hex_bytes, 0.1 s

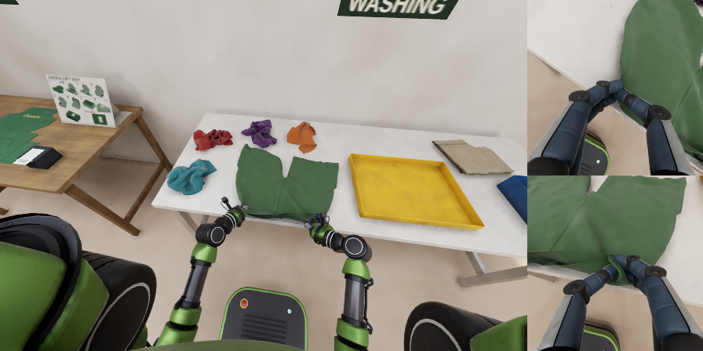R 211 732 335, -6 62 79, 99 -5 11, 0, tips 0 -1 143, 12 7 148, -12 12 143. L -111 734 380, -1 76 65, 89 -28 35, 0, tips 0 7 145, 12 1 146, -12 -5 146. Base. Head 8 52. Camera 790, 0 79 62, 100 0 0

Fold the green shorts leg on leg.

76D7DE7B7800800800FFF8008008008008008008008008007787A37E17E77F6821FFF800800800800800800800800800800800800800800
